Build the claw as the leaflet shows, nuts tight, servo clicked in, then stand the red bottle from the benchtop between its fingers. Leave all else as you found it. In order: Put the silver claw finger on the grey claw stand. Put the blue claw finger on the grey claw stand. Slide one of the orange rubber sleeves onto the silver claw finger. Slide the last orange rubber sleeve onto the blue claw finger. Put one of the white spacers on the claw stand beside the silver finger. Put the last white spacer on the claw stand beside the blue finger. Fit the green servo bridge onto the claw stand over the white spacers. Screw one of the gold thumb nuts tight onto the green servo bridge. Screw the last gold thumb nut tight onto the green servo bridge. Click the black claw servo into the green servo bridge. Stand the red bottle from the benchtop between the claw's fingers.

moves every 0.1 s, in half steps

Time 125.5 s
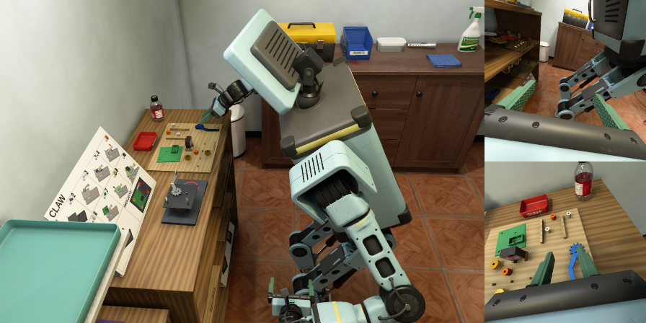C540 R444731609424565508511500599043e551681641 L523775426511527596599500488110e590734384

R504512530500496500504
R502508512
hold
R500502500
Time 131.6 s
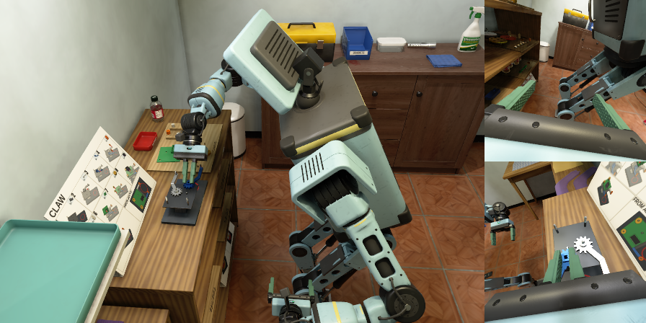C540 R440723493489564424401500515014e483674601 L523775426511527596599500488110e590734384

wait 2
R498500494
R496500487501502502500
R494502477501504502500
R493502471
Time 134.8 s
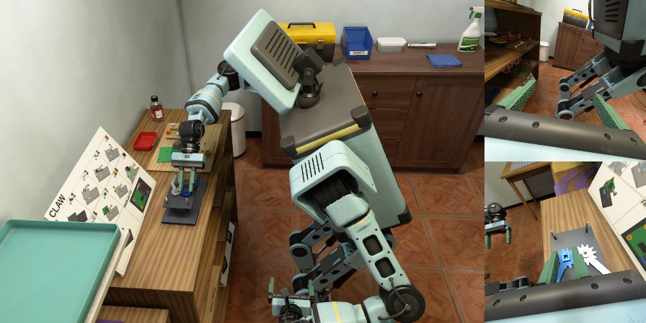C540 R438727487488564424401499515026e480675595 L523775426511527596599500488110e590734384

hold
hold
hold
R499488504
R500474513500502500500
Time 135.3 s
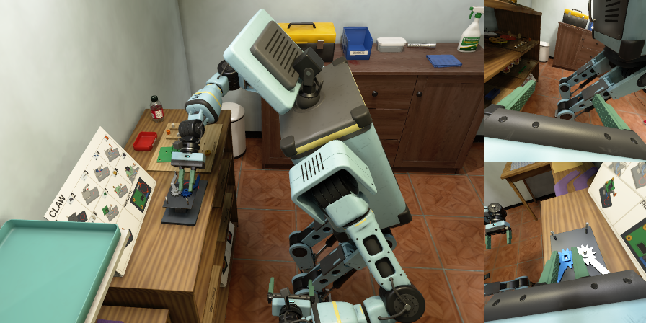C540 R438726487488564424401499515024e480674595 L523775426512527596599500488110e590734384

R496466533500504500500
R491468556500508500503
R484482581500514500500
R476498600500518500505
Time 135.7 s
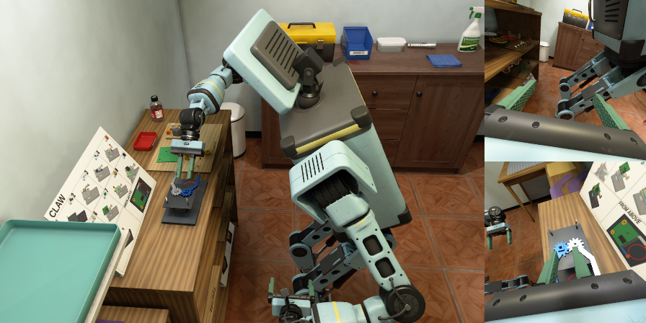C540 R436720499483564425402499521027e485671604 L523775426511527596599500488110e590734384

R475508609500520500500e551502567
R475510609500522500500e555504564
R474508607498522501500e555508558
R472508608498520501505e552510550
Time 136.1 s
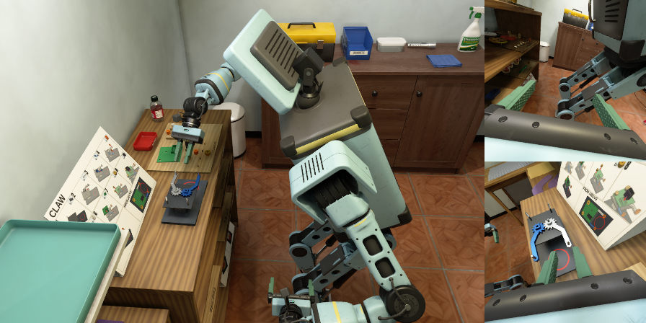C540 R430721522471563428407499537030e497673618 L523775426511527596599500488110e590734384

R472508608500520500500
R475508609500522500500
R475508609500522500500
R473508610500520500505
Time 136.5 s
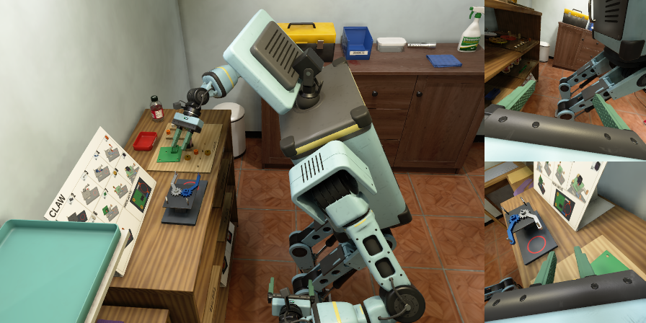C540 R425723543461563433413499549035e508676627 L523775426511527596599500488110e590734384

R472508608500520500500
R473510610500522500500
R473508610500522500500e535504518
R475508609500520500505e525502513
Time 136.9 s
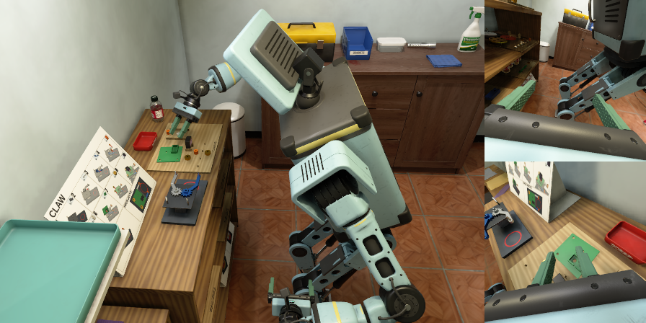C540 R419725571450563440423500564040e517678632 L523775426511527596599500488110e590734384

R473508610501520502500e520504510
R475512609500522500500
R475508611498522501500
R476512607498520501503
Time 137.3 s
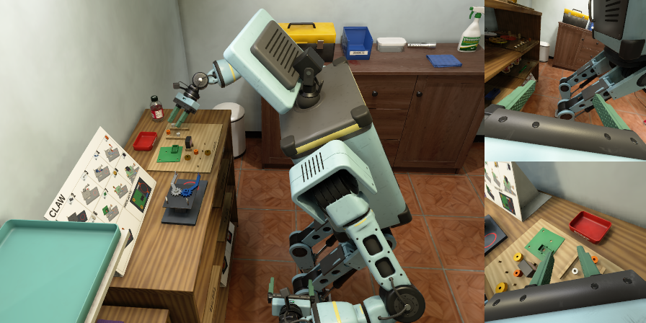C540 R414726592442562447433500574045e521680634 L523775426511527596599500488110e590734384

R479524585500516500500
R485536557503512501500
R492538528
R499530509500502500500
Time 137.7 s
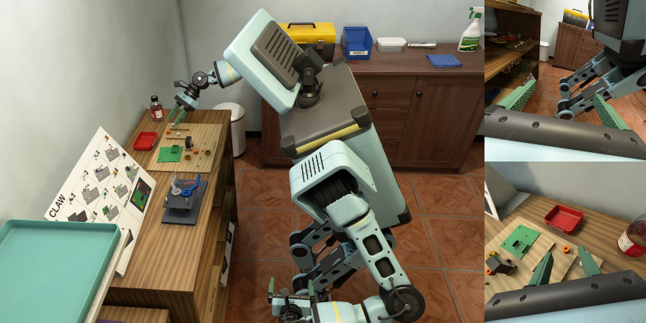C540 R410733608436562454441499581048e520683634 L523775426511527596599500488110e590734384

R501516502
R500506500
hold
hold
hold
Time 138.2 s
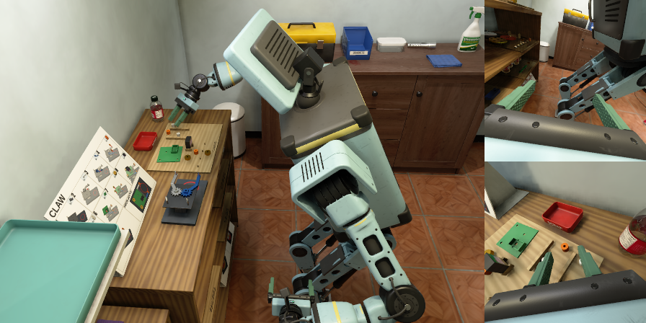C540 R410735608436562454441500581048e520684633 L523775426512527596599500488110e590734384

hold
hold
R494504496500500500496
R488510489500500500487
R477518480
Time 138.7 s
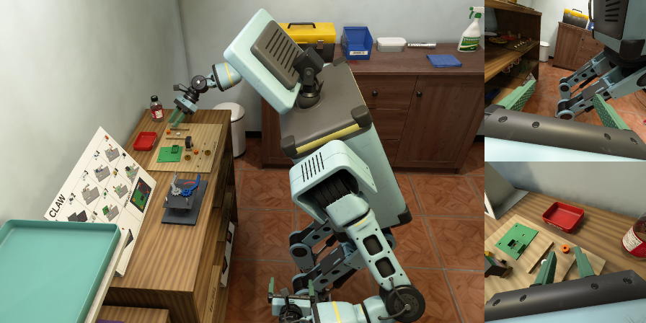C540 R408737607436562454441500581035e518684633 L523775426512527596599500488110e590734384

R471522476499500503500
R476522478
R486520488
R492516494
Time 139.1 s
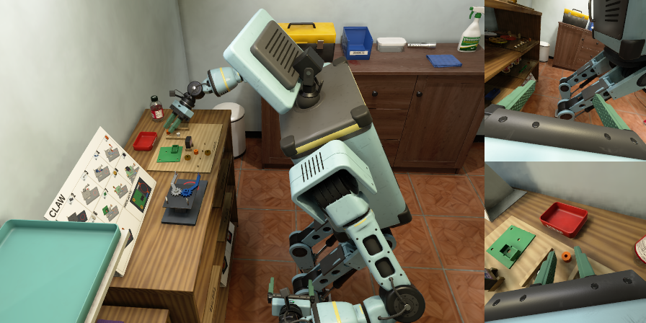C540 R403741603436561453441500581035e513687630 L523775426512527596599500488110e590734384

R494516496500502500503
hold
R500502500500500500494
hold
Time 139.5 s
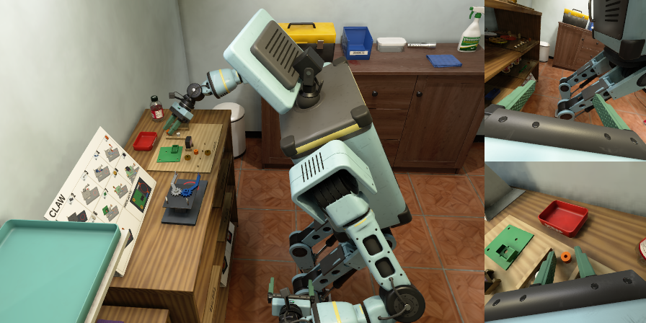C540 R403743603436561453441500581036e512688629 L523775426512527596599500488110e590734384

R500500500500500500472
hold
hold
hold
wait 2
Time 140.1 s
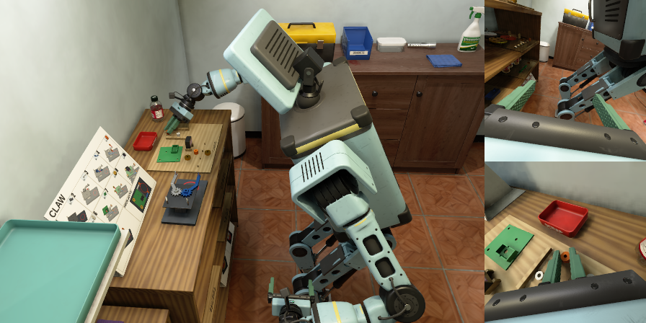C540 R403743603436561453441500581017e512688629 L523775426511527596599500488110e590734384

R500490500
R501476497e501480504
R506462485
R510456467
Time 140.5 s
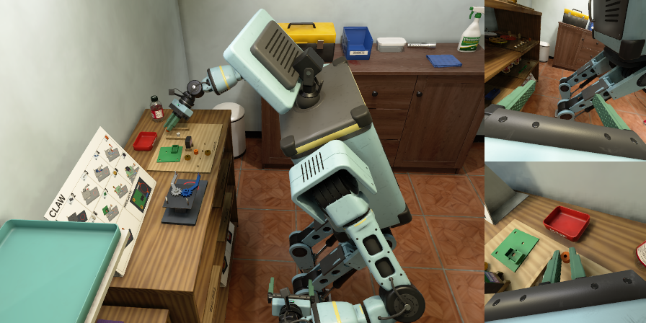C540 R404737600435561454441500581017e513685630 L523775426511527596599500488110e590734384

R518464438
R525474414
R529480402
R531480402
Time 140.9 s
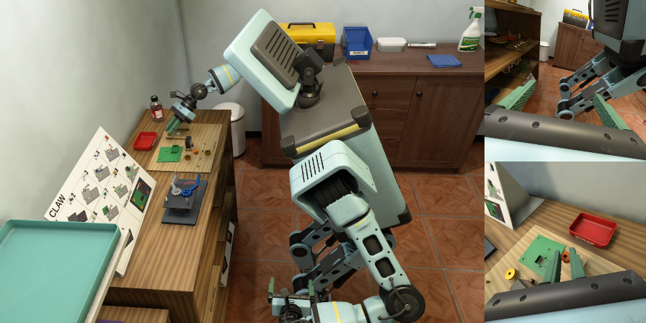C540 R409731582435561454441499581017e515678631 L523775426511527596599500488110e590734384

R531480402e484448488
R530480404e475442483
R527482407e475458481
R526486412e479490488
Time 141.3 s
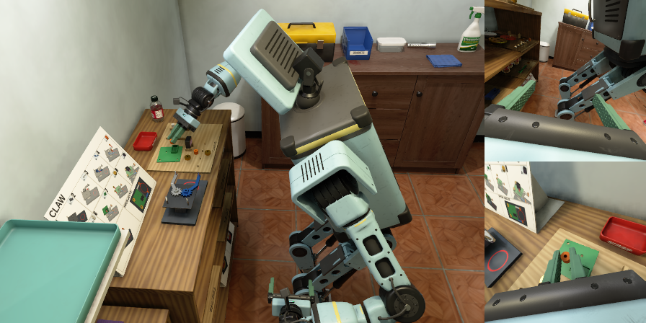C540 R415727561436561454441499581017e511668628 L523775426512527596599500488110e590734384

R526480412499500498500
R529482409
R528478405
R529480402e461504471
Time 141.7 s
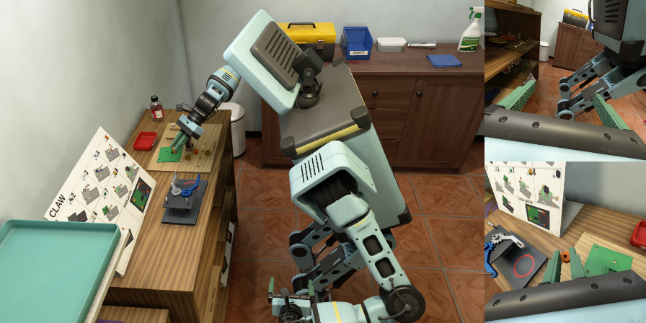C540 R421723541436562454441500581017e505670624 L523775426512527596599500488110e590734384

R529480402e454504462
R527480403e453500459
R527484409500500500500e451502453
R524482419e458496455
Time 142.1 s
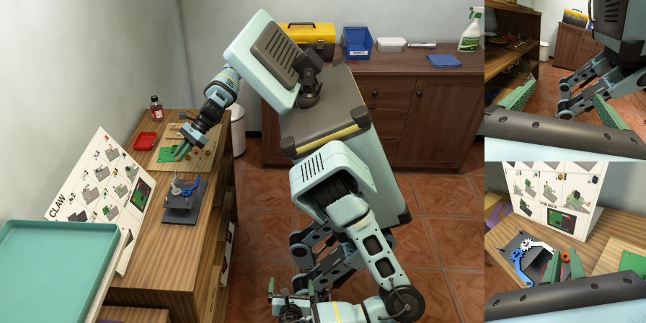C540 R427719520436562454441500581017e495669616 L523776426512527596599499488110e590734384

R517500444e467506464
R506502473e482504478
R504518492
hold
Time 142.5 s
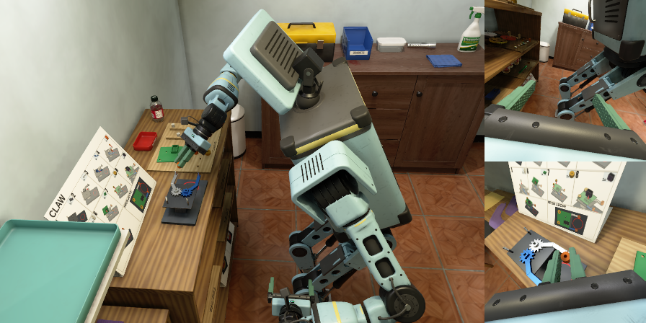C540 R429720515436561454441500581017e490670611 L523775426512527596599500488110e590734384

hold
hold
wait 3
R497500497
R492502494
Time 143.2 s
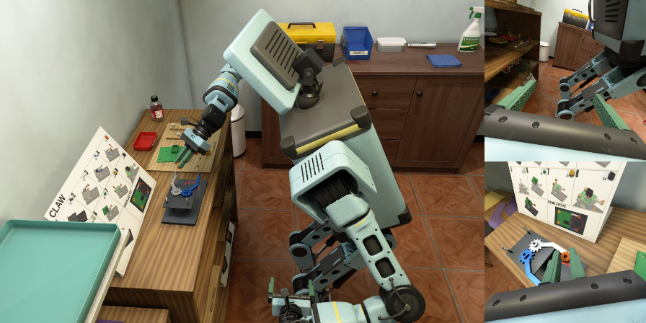C540 R428720514436561454441500581017e490670610 L523775426511527596599500488110e590734384

R486504490
R481506487
R484506488498500501500
R489504493
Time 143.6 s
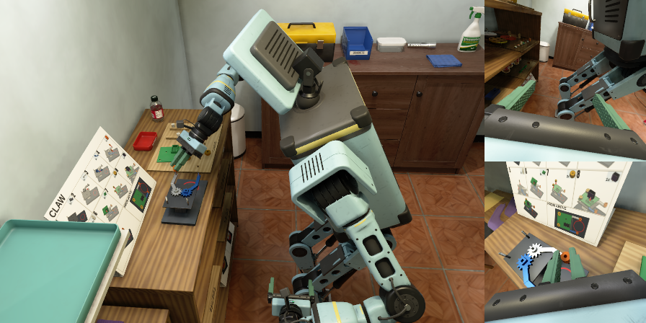C540 R425721512436561454441500581017e488672608 L523775426512527596599500488110e590734384

R495500497
R497500499
R500504500
R500510500
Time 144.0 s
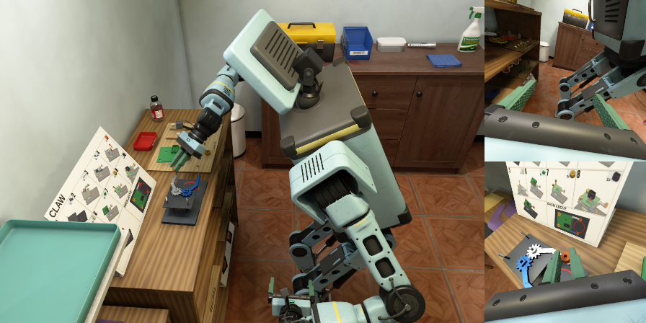C540 R425722512436561453441500581017e488672607 L523775426511527596599500488110e590734384

R500514500
R500516500
R500518500e496506495
R500516500
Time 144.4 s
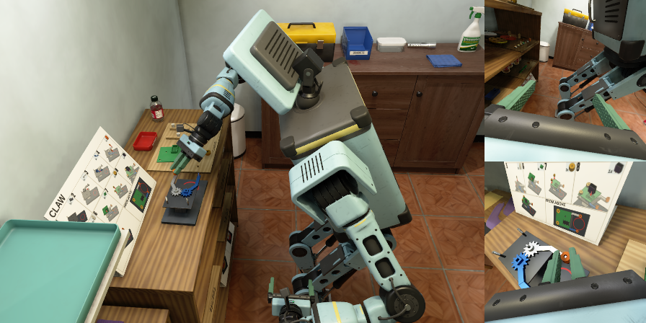C540 R425725512436561453441500581017e487674607 L523776426512527596599499488110e590734384

hold
R500502500
hold
hold
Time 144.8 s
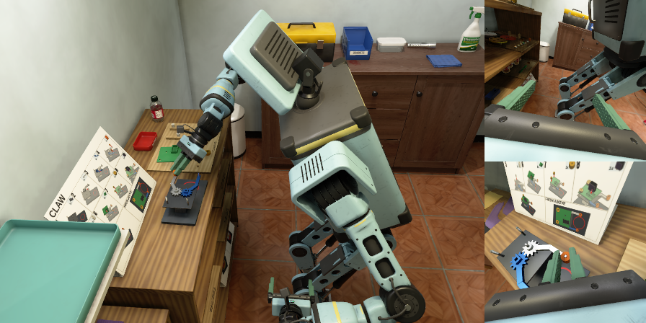C540 R425726512436561453441500581017e487675607 L523775426512527596599500488110e590734384

hold
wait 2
R500500500500500500514
R500500500500500500510
hold
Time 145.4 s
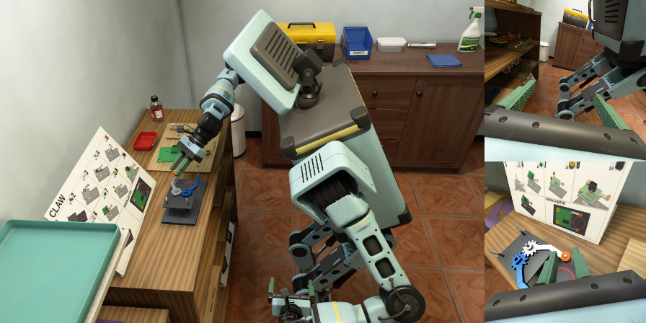C540 R425726512436561453441500581026e487675607 L523775426512527596599500488110e590734384

hold
hold
hold
R503488503
R508476510500502500506
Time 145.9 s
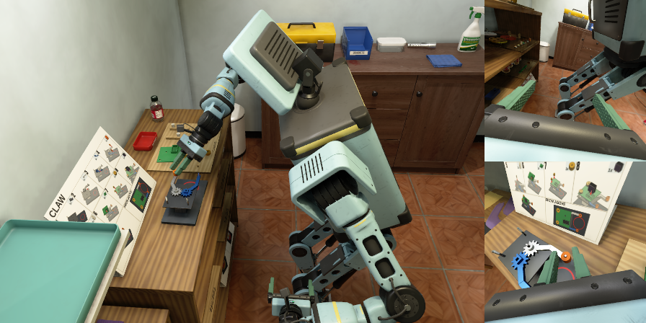C540 R425724512436561454442500581027e487674607 L523775426511527596599500488110e590734384

R518470530502506499500
R527476550501512497504
R530496579501520497500e545496548
R533518596503528495504e555506558
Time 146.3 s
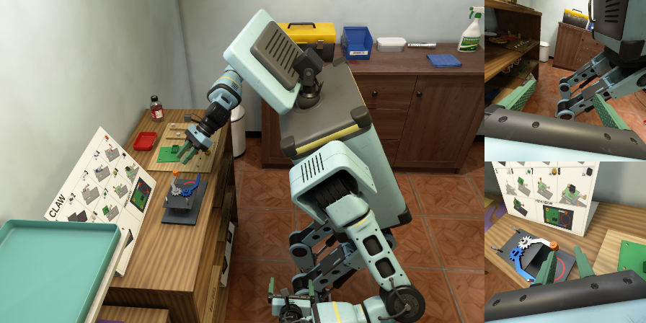C540 R431721526432562462452500588038e494672615 L523775426511527596599500488110e590734384

R534528605503530495500e561516558
R537532606502530493505e563518553
R537528606503530495500e570518553
R537528606503530495504e572516548
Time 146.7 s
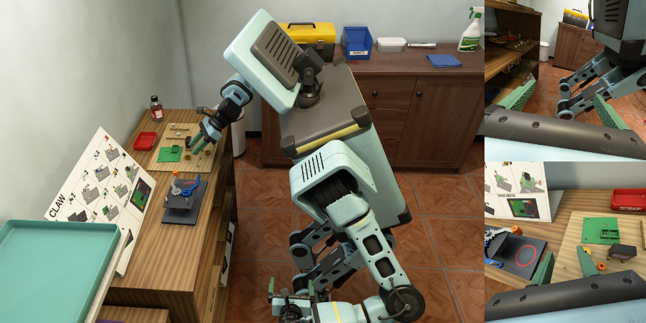C540 R438727546428565477470500595043e509676627 L523776426511527596599499488110e590734384

R535528600503530495500e567512539
R530526587503526495500
R521522558501516497500
R510518530501508497500
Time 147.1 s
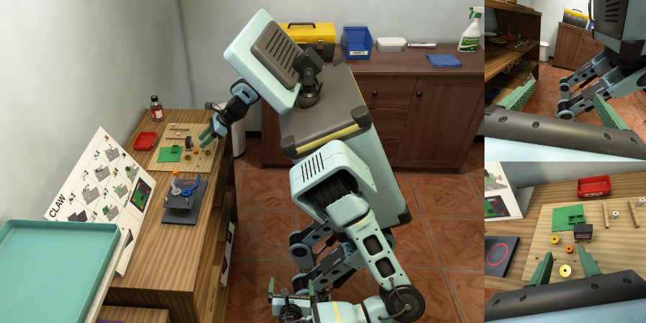C540 R444733564427568491488500599047e522678635 L523775426511527596599500488110e590734384

R503512510501504497500
hold
R500500500
hold
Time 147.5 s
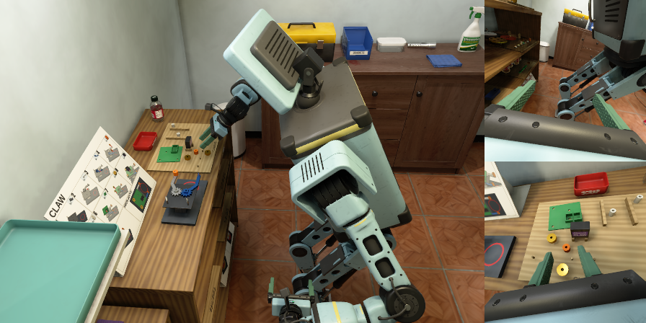C540 R445734566427568492489500599047e522679635 L523775426511527596599500488110e590734384

hold
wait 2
R493506498501500502497
R485514499501500502487
R474524498
